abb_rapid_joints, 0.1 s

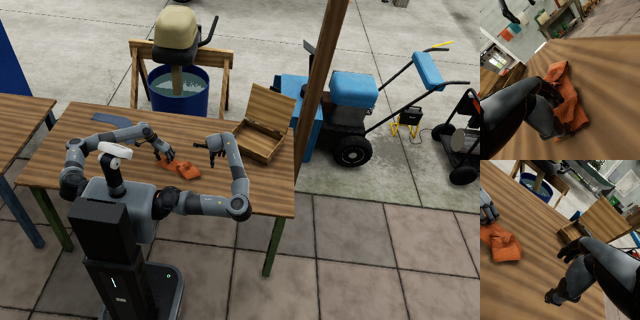R joints 117 122 -102 122 -87 71 -150, 440 -335 222, -9 1 -100, 99 -11 -9, 73, tips 16 2 124, 28 91 125, 6 91 125, -17 91 121. L joints 70 41 -66 87 110 -61 -51, 569 -23 25, -1 -6 -100, 17 98 -6, 44, tips 17 -17 124, 26 -77 125, 6 -77 125, -15 -77 121. Torso joints 546. Base. Camera -786 -513 1524, 69 3 -72, 12 -99 7
T_ROB_R: MoveAbsJ [116.8,122.1,-102.2,122.3,-87.2,71.1,-150.3], vmax, fine, tool0;
T_ROB_R: g_MoveTo 72.6;
T_ROB_R: Set_thumb [16.4,2.2,123.8];
T_ROB_R: Set_index [27.6,91.1,124.7];
T_ROB_R: Set_middle [5.6,91.4,124.5];
T_ROB_R: Set_ring [-16.6,91.5,121.2];
T_ROB_L: MoveAbsJ [70.4,41.4,-66.2,86.7,110.4,-60.6,-50.6], vmax, fine, tool0;
T_ROB_L: g_MoveTo 44.0;
T_ROB_L: Set_thumb [16.8,-16.5,123.7];
T_ROB_L: Set_index [26.2,-76.7,125.0];
T_ROB_L: Set_middle [5.6,-77.3,124.9];
T_ROB_L: Set_ring [-15.3,-77.2,121.1];
Set_torso [546.0];
Set_base [0.0,0.0,0.0];

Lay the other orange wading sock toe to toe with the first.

T_ROB_R: g_MoveTo 72.9;
T_ROB_R: Set_thumb [16.5,1.9,123.8];
T_ROB_R: Set_index [27.4,90.9,124.7];
T_ROB_R: Set_ring [-16.3,90.9,121.2];
T_ROB_L: MoveAbsJ [70.3,41.2,-66.2,86.5,110.3,-60.5,-50.7], vmax, fine, tool0;
T_ROB_L: g_MoveTo 43.7;
T_ROB_L: Set_thumb [16.6,-16.1,123.9];
T_ROB_L: Set_index [26.3,-76.5,125.0];
T_ROB_L: Set_middle [5.6,-77.2,125.0];
T_ROB_L: Set_ring [-15.4,-77.6,121.0];
